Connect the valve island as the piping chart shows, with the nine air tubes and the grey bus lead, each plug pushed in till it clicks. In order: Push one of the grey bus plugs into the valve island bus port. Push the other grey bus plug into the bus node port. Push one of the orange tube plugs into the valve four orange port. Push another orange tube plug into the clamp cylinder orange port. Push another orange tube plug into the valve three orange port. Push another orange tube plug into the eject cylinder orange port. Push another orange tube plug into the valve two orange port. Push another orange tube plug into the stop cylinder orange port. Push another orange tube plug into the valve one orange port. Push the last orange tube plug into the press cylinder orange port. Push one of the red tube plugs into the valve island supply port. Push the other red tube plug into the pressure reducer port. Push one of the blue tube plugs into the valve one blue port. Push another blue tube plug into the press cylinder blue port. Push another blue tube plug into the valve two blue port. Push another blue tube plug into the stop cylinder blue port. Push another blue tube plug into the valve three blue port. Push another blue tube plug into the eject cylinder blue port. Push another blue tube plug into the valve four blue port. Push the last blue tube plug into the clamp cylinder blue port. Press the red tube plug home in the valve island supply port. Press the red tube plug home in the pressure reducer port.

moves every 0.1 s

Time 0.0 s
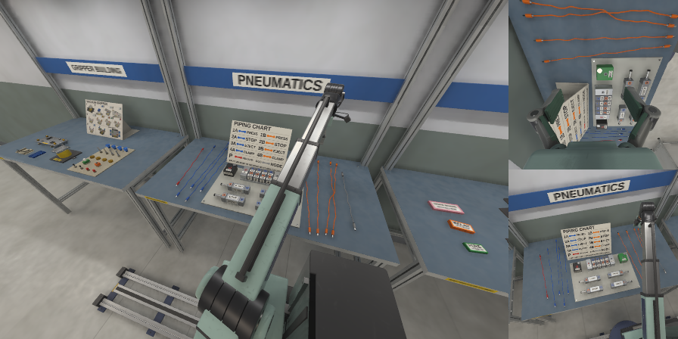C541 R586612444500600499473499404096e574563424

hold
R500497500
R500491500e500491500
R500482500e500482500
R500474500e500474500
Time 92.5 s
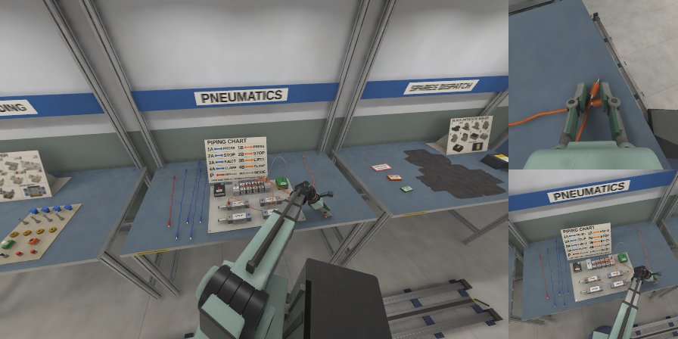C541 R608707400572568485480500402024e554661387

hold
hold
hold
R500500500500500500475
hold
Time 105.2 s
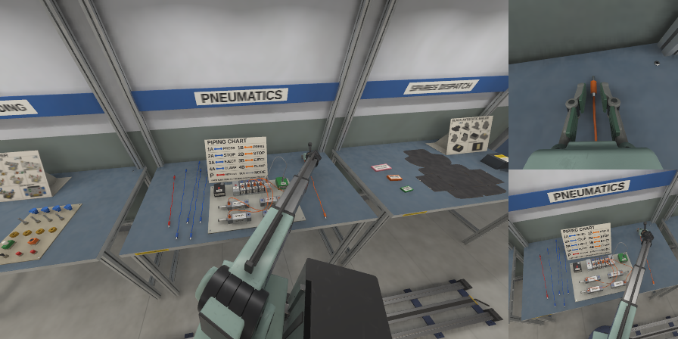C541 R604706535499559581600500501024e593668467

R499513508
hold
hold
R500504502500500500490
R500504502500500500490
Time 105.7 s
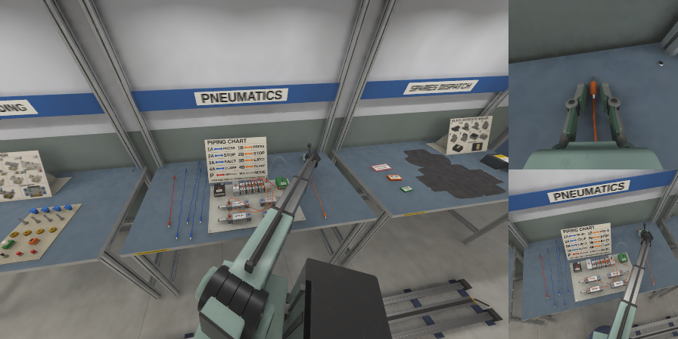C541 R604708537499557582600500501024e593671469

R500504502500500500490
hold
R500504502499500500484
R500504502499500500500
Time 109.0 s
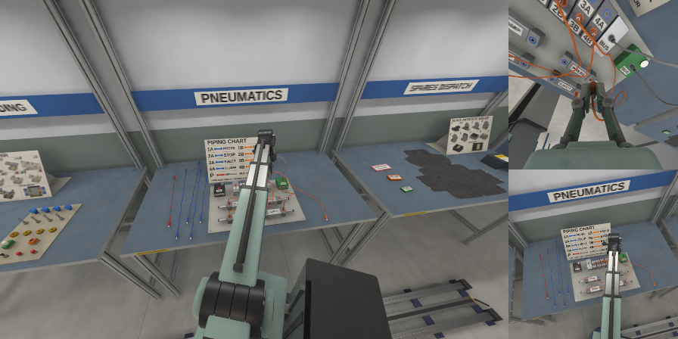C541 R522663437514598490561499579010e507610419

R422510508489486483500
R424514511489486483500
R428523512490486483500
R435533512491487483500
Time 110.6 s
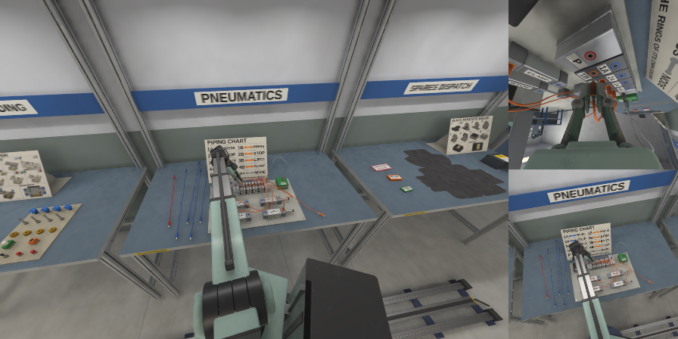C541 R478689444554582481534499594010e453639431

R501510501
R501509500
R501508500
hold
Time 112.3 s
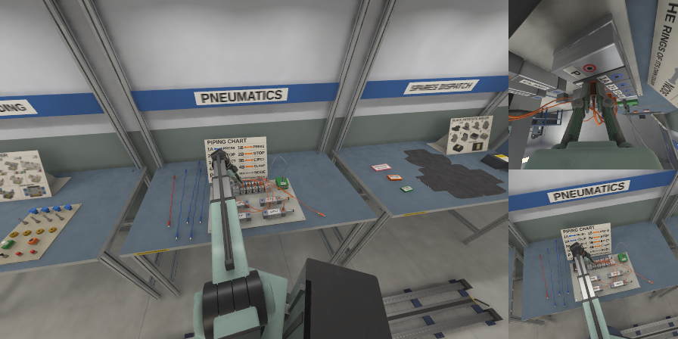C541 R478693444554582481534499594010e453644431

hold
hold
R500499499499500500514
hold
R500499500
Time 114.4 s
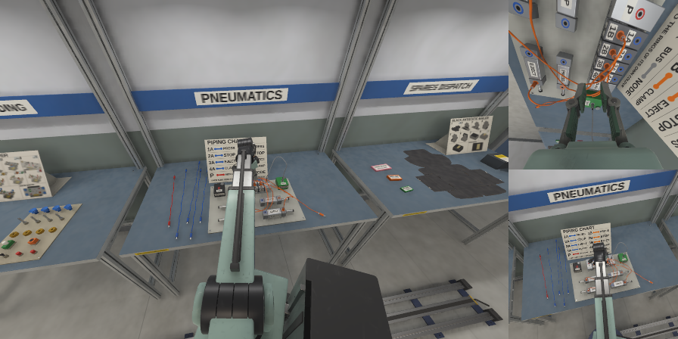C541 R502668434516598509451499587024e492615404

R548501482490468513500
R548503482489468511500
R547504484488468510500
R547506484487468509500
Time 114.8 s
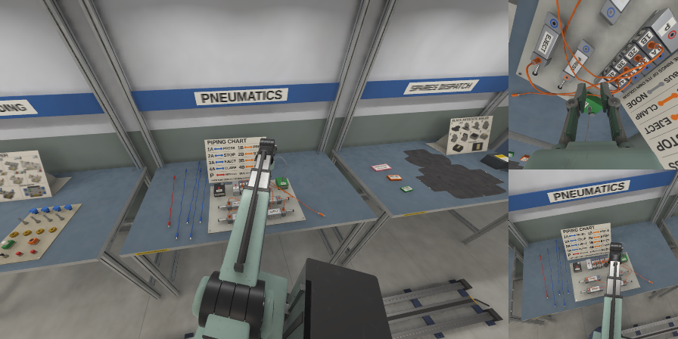C541 R517669428501600502425499566024e514614404

R546508484486468508500
R546510484485468507500
R545511483484468505500
R545512483484468504500
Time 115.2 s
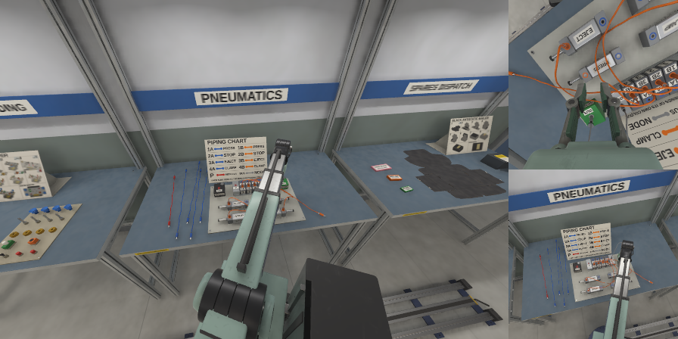C541 R533672423493598484406499534024e530618409

R544514483484468502500
R544516484483468501500
R543517485483468499500
R543519486483468497500
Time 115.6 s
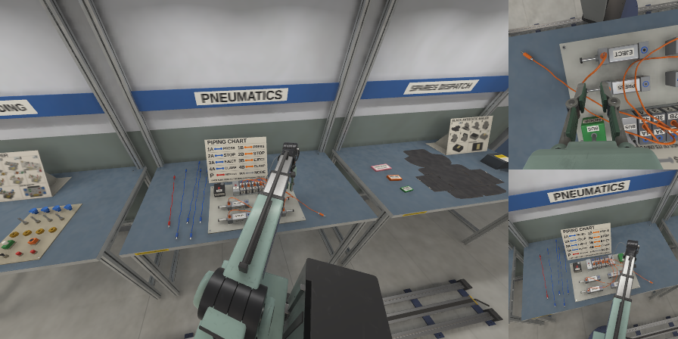C541 R550677416502592462400499491024e539625415

R543520486483468495500
R542522487483468493500
R542522488483468492500
R542523489484469490500
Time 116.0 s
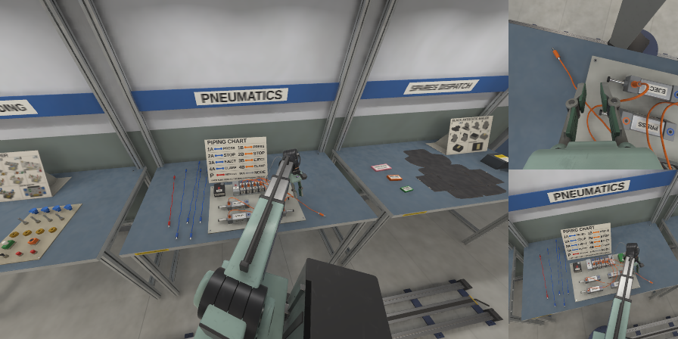C541 R565685412525582449411499455024e541636417

R541523491484470488500
R539522493485471487500
R535521496486474486500
R529517498489479487500
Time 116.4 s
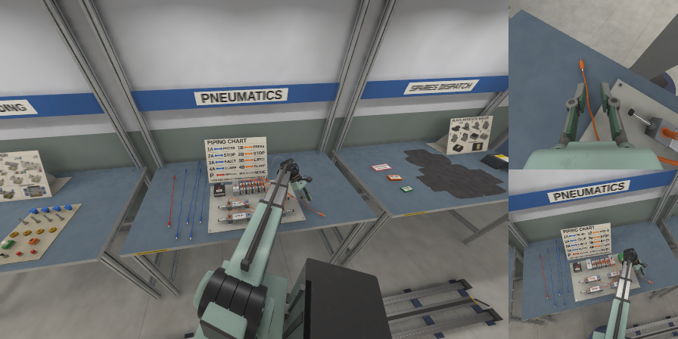C541 R579692409552567448430499428024e540650415

R522513500492484489500
R514508501495489493500
hold
hold
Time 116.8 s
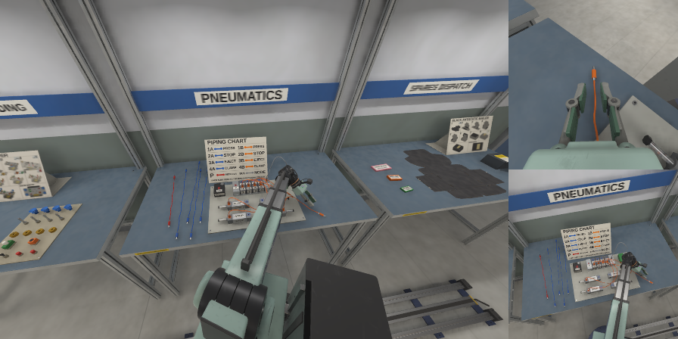C541 R585696409566557452442499419024e538658413

hold
hold
R511509492501501500500
R522518484
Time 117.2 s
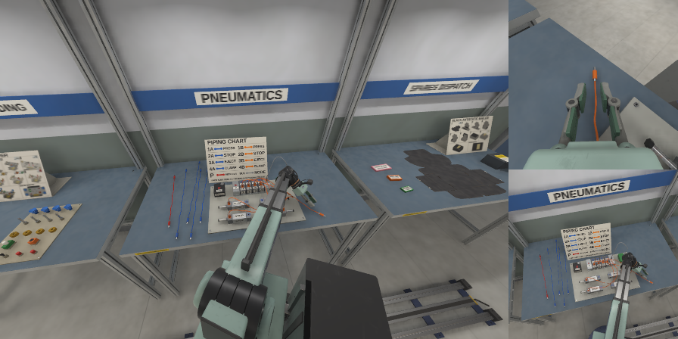C541 R586696408566557452442499419024e539659412

R531526477501502501500
R530528477
R523525482500501500500
R516520487
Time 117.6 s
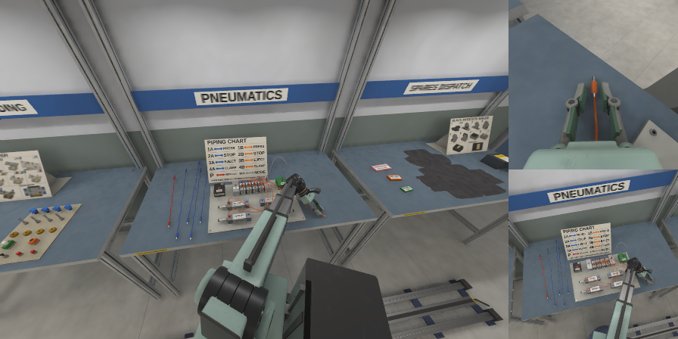C541 R596706400565558451440499420024e548666406

R508512494500500499500
hold
hold
hold
R501503499500500500490
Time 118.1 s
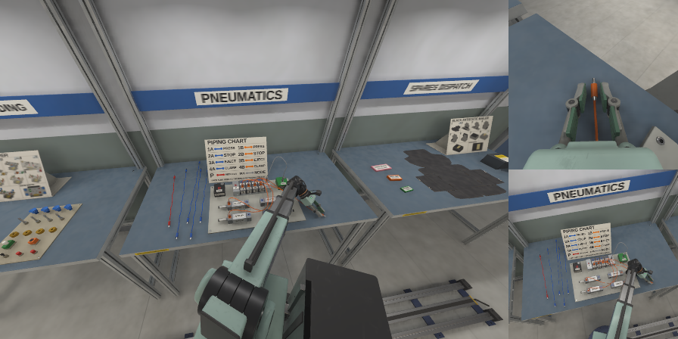C541 R597708399566557451441500420024e549668405

R501503499500500500490
R501503499500500500490
R501503500500500500484
hold
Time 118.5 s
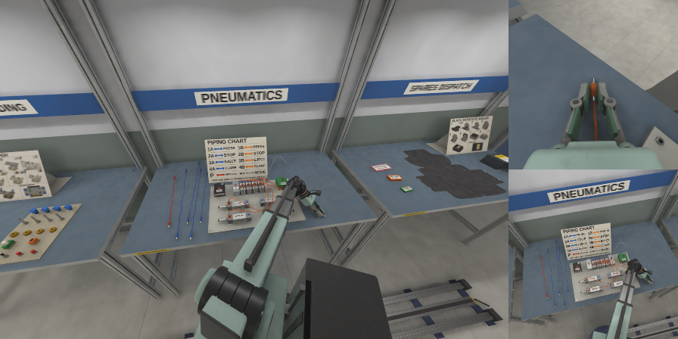C541 R597708399566557451440500420014e549669405

hold
hold
hold
R500497500501500502500
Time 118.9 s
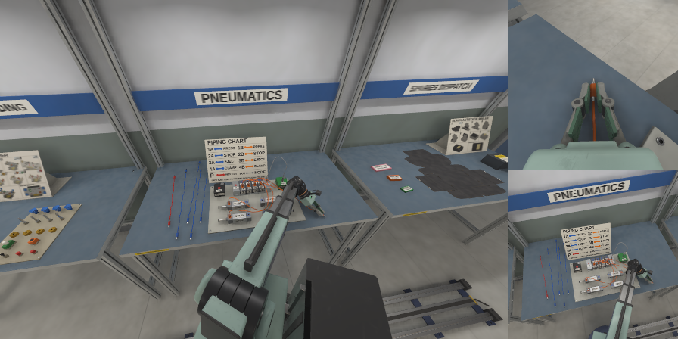C541 R597708399566557451440500420010e549669405

R498487501503500504500
R493472504506503507500
R486458506510509512500
R479452509513516515500
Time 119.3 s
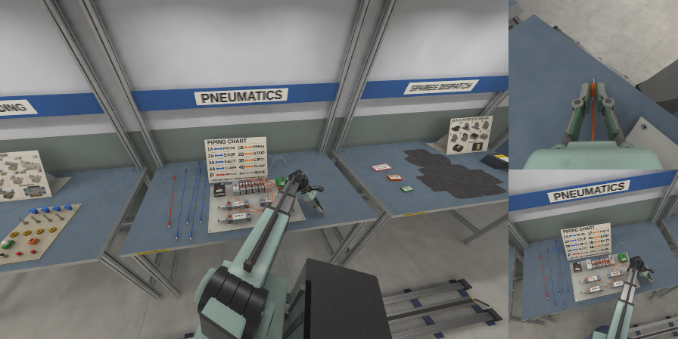C541 R594698401557567453436500423010e550658405

R474451511516521517500
R471453512518525517500
R469455513519527516500
R468458512520529514500
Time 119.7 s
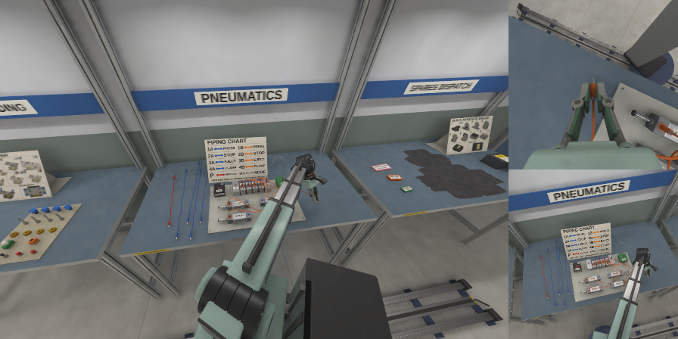C541 R586684404533584456419500441010e555635407

R466461512521529512500
R465465511522529511500
R464468510522529509500
R464473511523529507500
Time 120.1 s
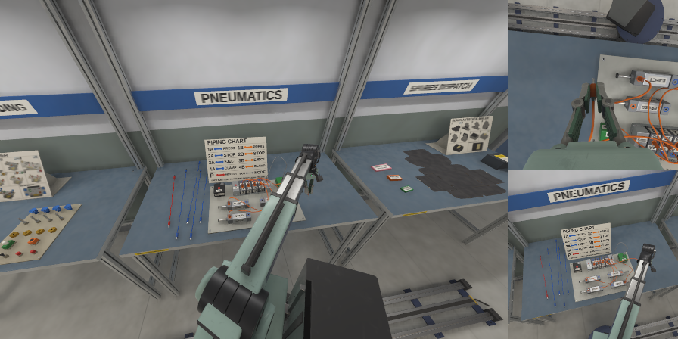C541 R574671408508596472404500472010e557618402

R463478512524529504500
R462484513525529502500
R461491513525529500500
R460497512525529498500
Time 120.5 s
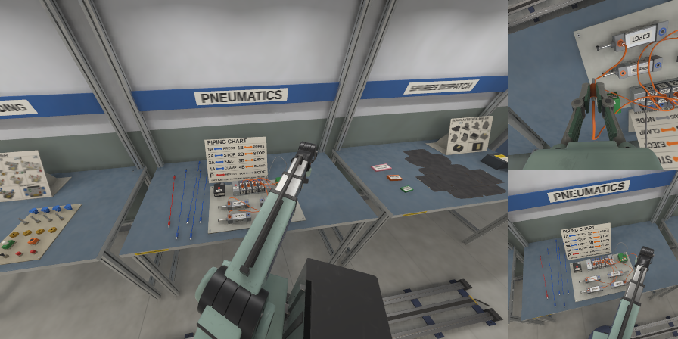C541 R559665413501600503401500511010e549611391

R460503511524528496500
R461508509524528494500
R463515508523528492500
R465523507523528490500
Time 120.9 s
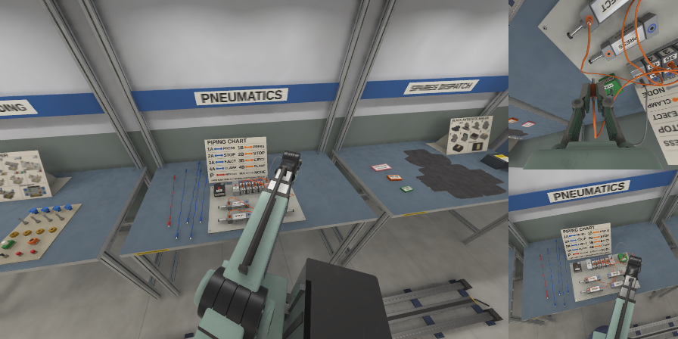C541 R546668416514595528410500544010e531615379

R468531507522528488500
R472538505519525488500
R478545504515521489500
R486544503510514492500
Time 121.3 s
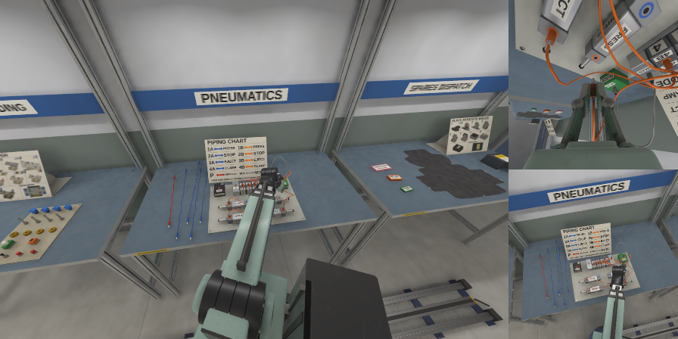C541 R537682418536584540426499568010e512630372

R493536502
R497524501
hold
R499505500500500500500
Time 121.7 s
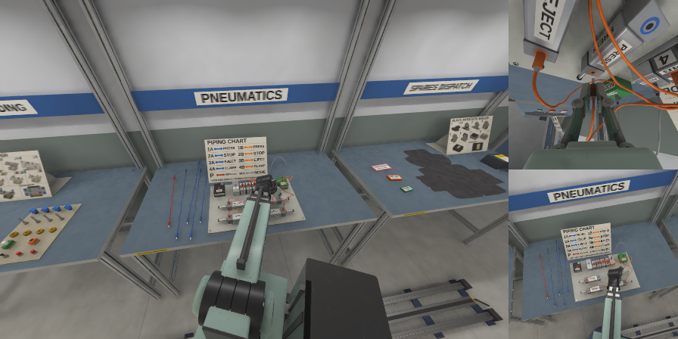C541 R536690418540582541429499570010e508640371

R500501500
hold
hold
hold
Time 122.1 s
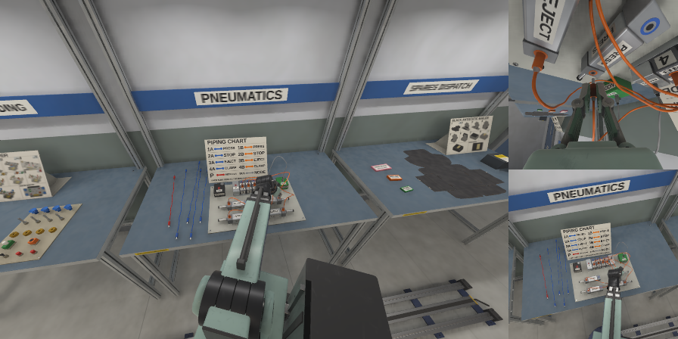C541 R536690418540582541429499570010e508640371

hold
R501505500
R502509501
R502511502
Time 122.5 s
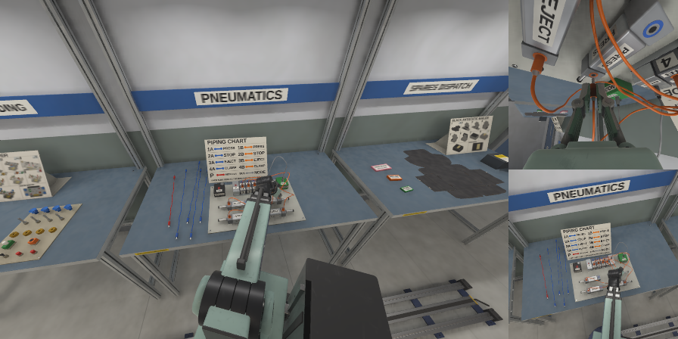C541 R536692418540582541429499570010e508641371

R501510502
R500509501
R500508500
hold
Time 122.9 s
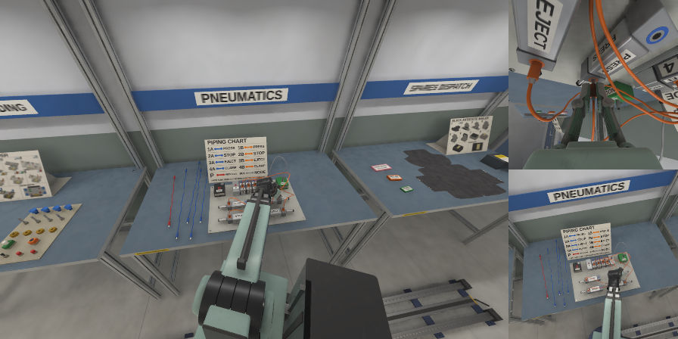C541 R536695419540582541429499570010e508643372

R501504501
hold
hold
R501505501
R501508501
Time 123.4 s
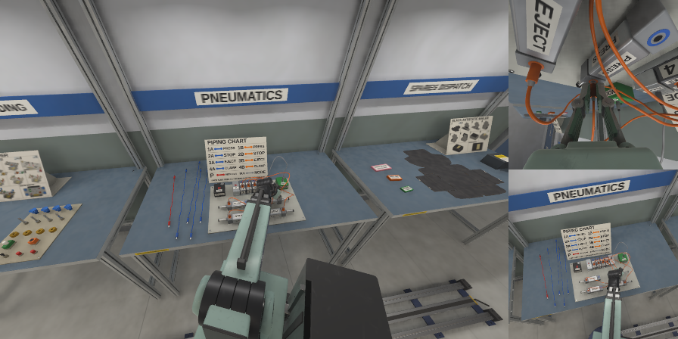C541 R536695419540582541429499570010e508644372

R501511501
R501513501
hold
hold
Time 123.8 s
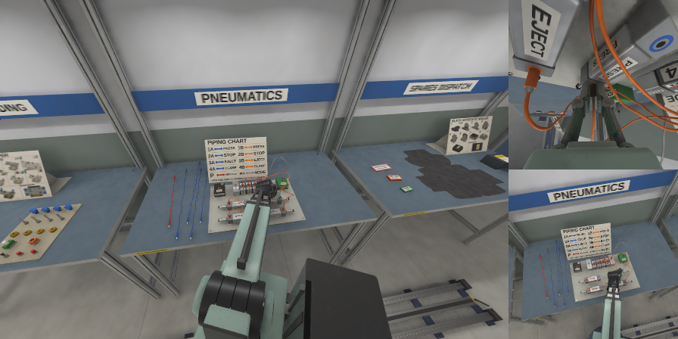C541 R536697419541581542429499570010e508646372

R502504501
R501500501
hold
R501499500
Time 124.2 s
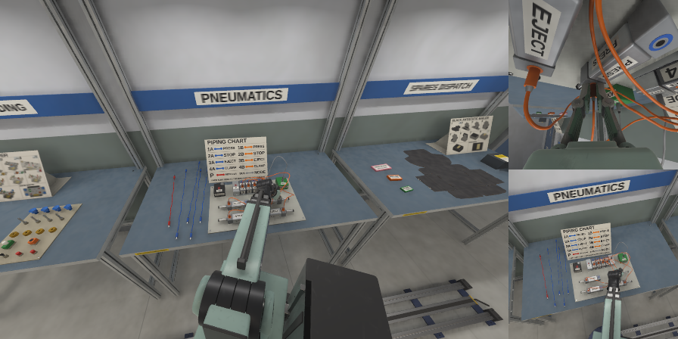C541 R536697419540582541429499570010e508645372

hold
hold
R501500500500500500514
hold
hold
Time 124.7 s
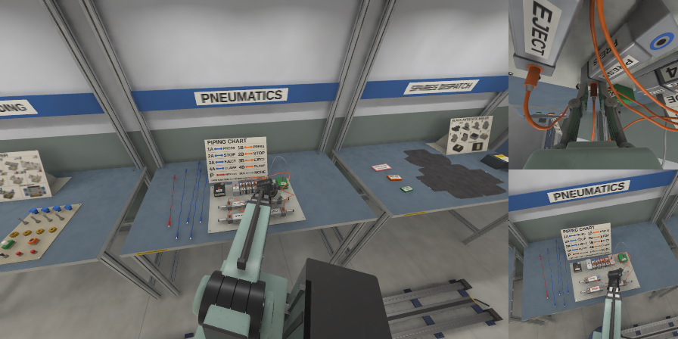C541 R536697419539582541429499570025e508645372

hold
hold
hold
R497494498
R493485493
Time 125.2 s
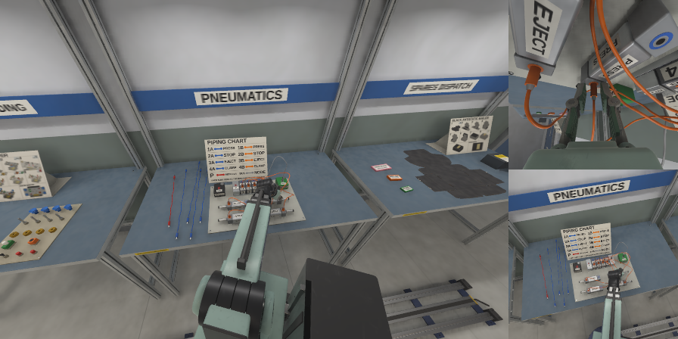C541 R536696418540582541429499570024e508645372

R484473490499498501500
R475461490497493503500
R466458495493485505500
R460460502491476507500
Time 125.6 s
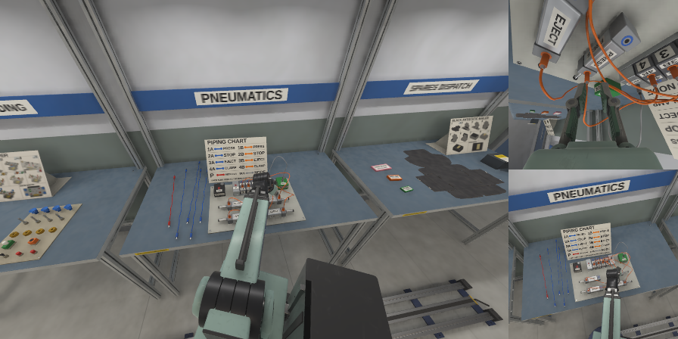C541 R527683416532585541422500563024e505634368

R455467508489470507500
R453472512488467507500
R451477513487466505500
R450481514487466504500
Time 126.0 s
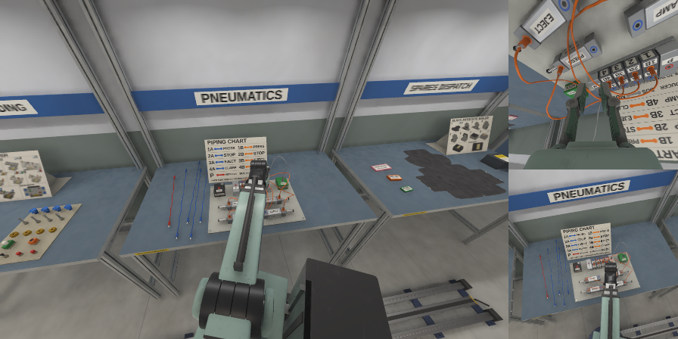C541 R511673419511593536404500529024e502623373

R450485514487465503500
R450488515487465502500
R451491515487465501500
R451494515487466500500
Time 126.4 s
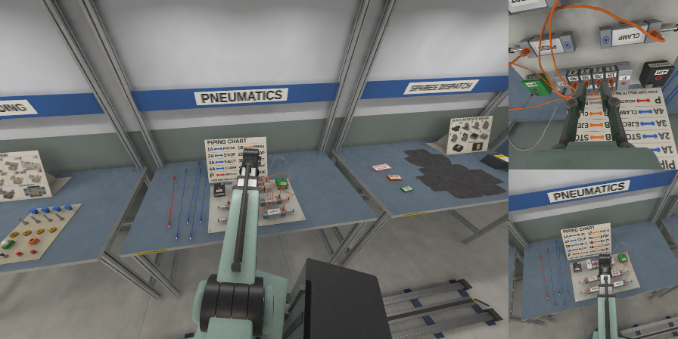C541 R494669424497597523401500488024e495616385

R452496514487466498500
R451496514488466497500
R451498513489466495500
R450499514489466494500
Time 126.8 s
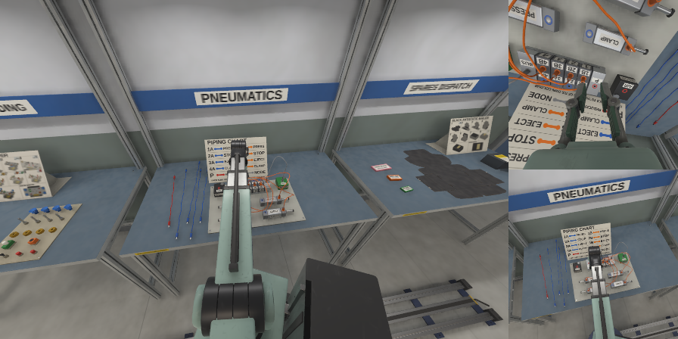C541 R477668429496600507413500450024e483614398

R450501514490466493500
R449502515490466493500
R448502514491466492500
R448502514492466491500
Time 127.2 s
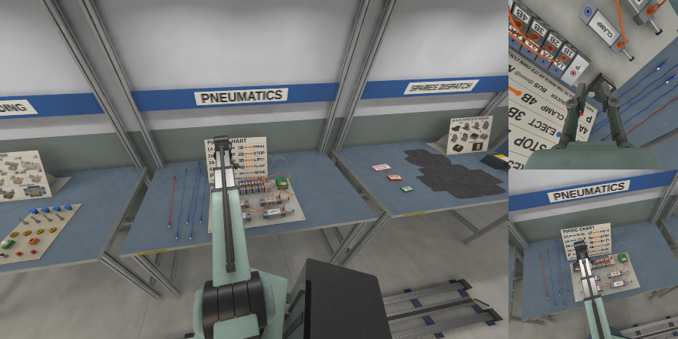C541 R462668433504600496437499423024e464614410

R448503513494466490500
R450504513495467489500
R451505513496467488500
R451505513497466488500
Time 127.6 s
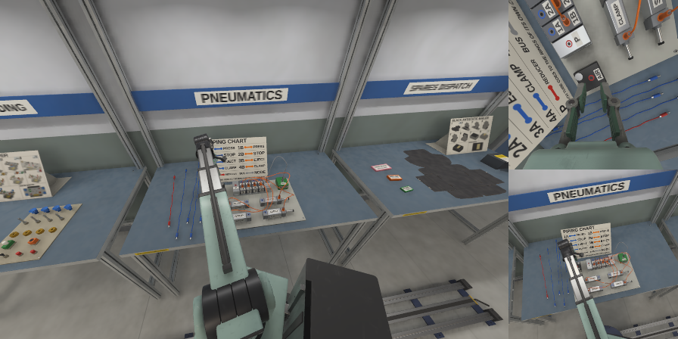C541 R443670438521598494477499403024e441616417

R451507513498466488500
R450508513500466488500
R450511513501466488500
R450513512502466488500
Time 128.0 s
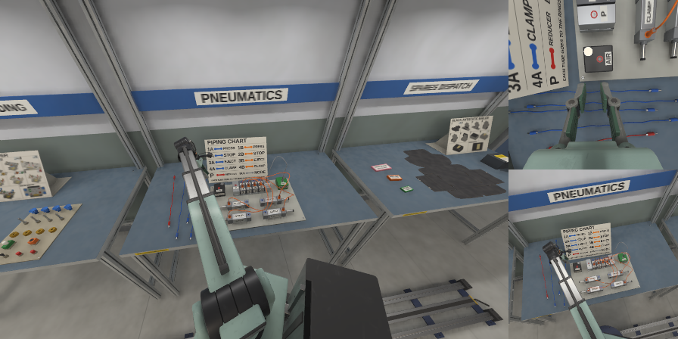C541 R425673443535593506518499402024e419620417

R451514512504466488500
R451515511505466489500
R451515511506466490500
R451514512507466490500
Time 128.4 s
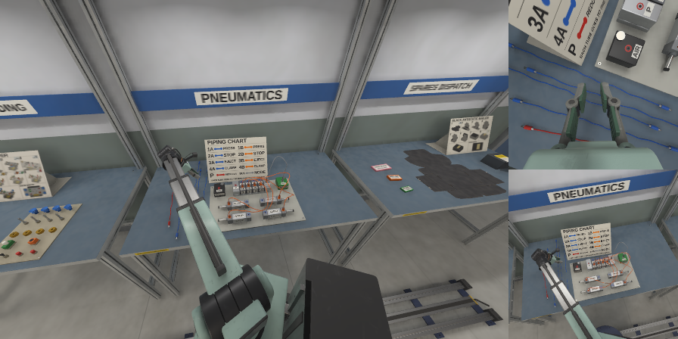C541 R408678447541587527556499417024e401627412

R452515513508466491500
R452516513509466492500
R453517512510466493500
R455517512511466494500
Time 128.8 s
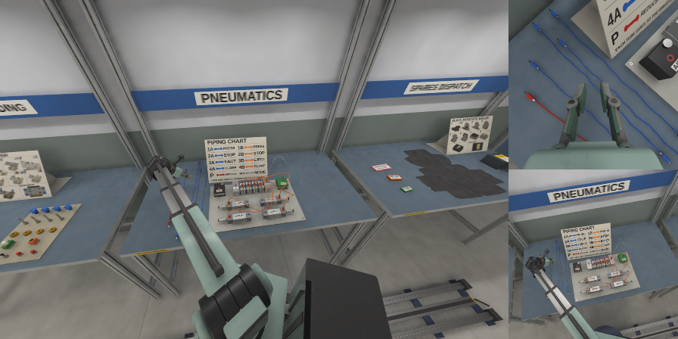C541 R392683452534579551584499446024e389636404

R455517512511466495500
R455518512512466496500
R454518513512466497500
R454519513512466499500
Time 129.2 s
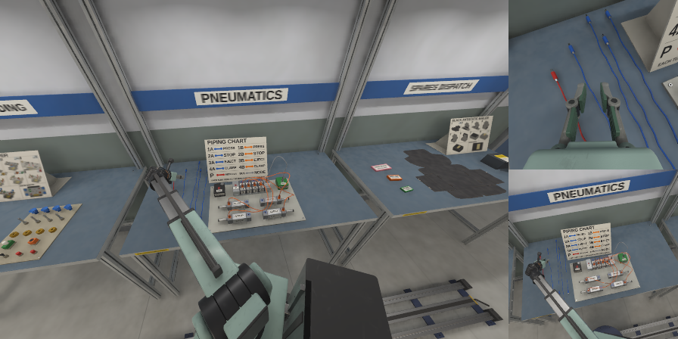C541 R376689456513569571599499483024e385646397

R456517513512467500500
R461515512511470501500
R468512511509475502500
R476509508507481502500
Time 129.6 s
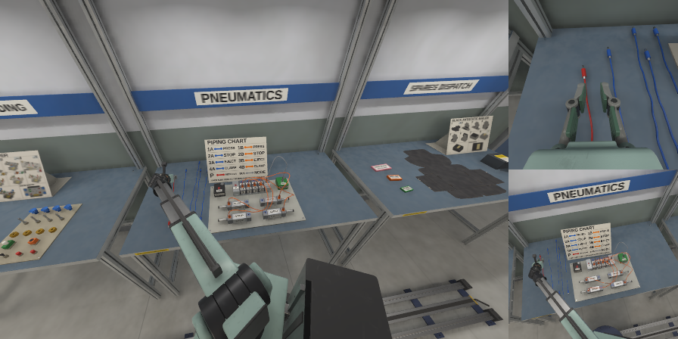C541 R363694460490561579599499514024e386655396

R485506506504488502500
hold
R498501501501497501500
hold
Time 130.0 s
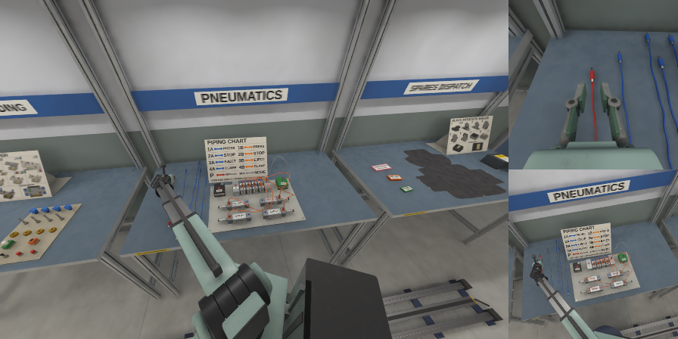C541 R359696461480558579597499525024e387658397

hold
hold
R496510513499500500500
R492519525
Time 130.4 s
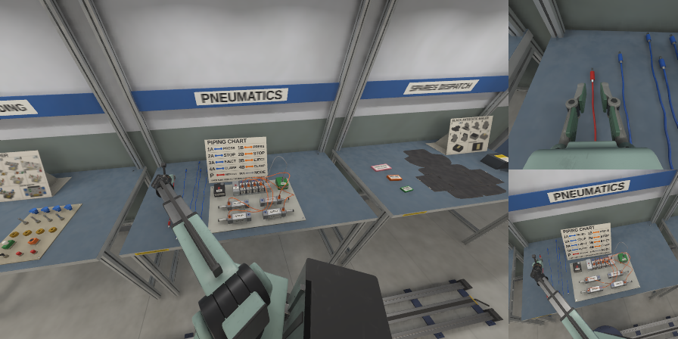C541 R359697463479558579597500525024e387659398

R489528534
R488529534
R492526526
R494521517
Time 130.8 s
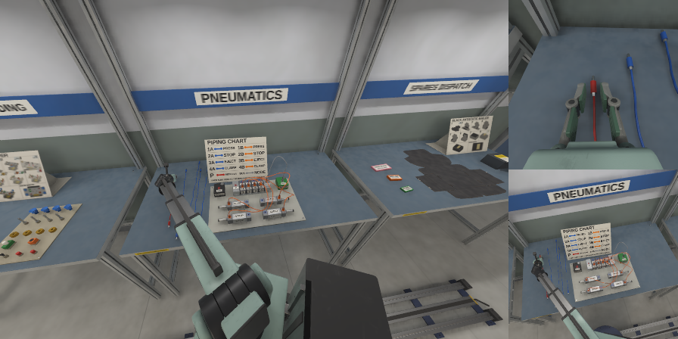C541 R355707474480558579597500525024e383667409

R497513508
R499506503
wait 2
R499504502500500500490
R499504502500500500490
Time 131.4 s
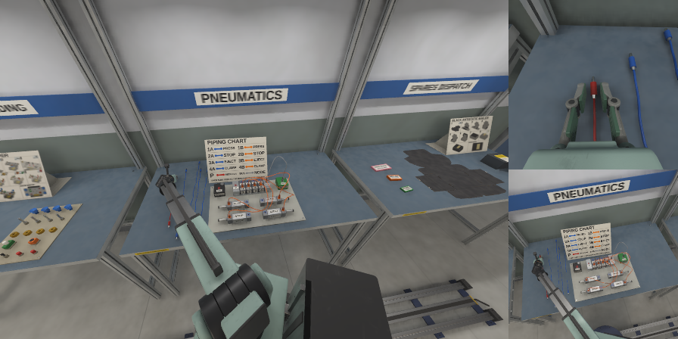C541 R355708475479557579597500525024e382670411

R499504502500500500490
R499504502500500500490
R500504502500500500493
R500504502500500500493
